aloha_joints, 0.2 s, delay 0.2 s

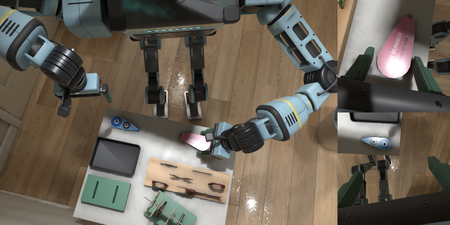R joints 10 127 37 135 -57 74 -121, 342 -264 1021, 0 0 -100, 0 -100 0, 110. L joints 91 42 -76 107 -85 65 -50, 444 76 806, -15 -57 -81, -96 28 -1, 64. Torso joints 372. Base. Camera 681 -19 1819, -33 -2 -94, 6 100 -4
[1.587, 0.731, -1.319, 1.868, -1.492, 1.142, -0.869, 0.58, 0.176, 2.215, 0.644, 2.361, -0.987, 1.295, -2.118, 1.00, 0.372, 0.000, 0.000, 0.000]

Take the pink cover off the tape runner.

[1.503, 0.767, -1.258, 1.838, -1.370, 1.067, -0.984, 0.58, 0.176, 2.215, 0.644, 2.361, -0.987, 1.295, -2.118, 1.00, 0.372, 0.000, 0.000, 0.000]
